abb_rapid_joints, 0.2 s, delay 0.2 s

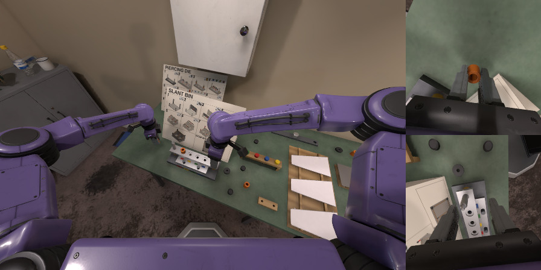R joints 116 28 63 116 -51 -81 35, 400 -57 160, 0 0 -100, -92 38 0, 56. L joints 96 43 63 83 -60 -80 -23, 567 256 58, 1 0 -100, 99 13 0, 22. Torso joints 783. Base. Head 0 52. Camera 125 0 672, 62 0 -79, 0 -100 0
T_ROB_R: MoveAbsJ [116.2,28.2,63.1,116.3,-51.1,-81.1,35.2], vmax, fine, tool0;
T_ROB_R: g_MoveTo 56.0;
T_ROB_L: MoveAbsJ [95.9,42.7,63.0,82.7,-59.6,-79.8,-22.5], vmax, fine, tool0;
T_ROB_L: g_MoveTo 22.2;
Set_torso [782.8];
Set_base [0.0,0.0,0.0];
Set_head [0.1,51.9];

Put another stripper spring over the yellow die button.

T_ROB_L: MoveAbsJ [96.6,42.3,62.9,82.8,-58.8,-80.6,-22.0], vmax, fine, tool0;
T_ROB_L: g_MoveTo 0.1;
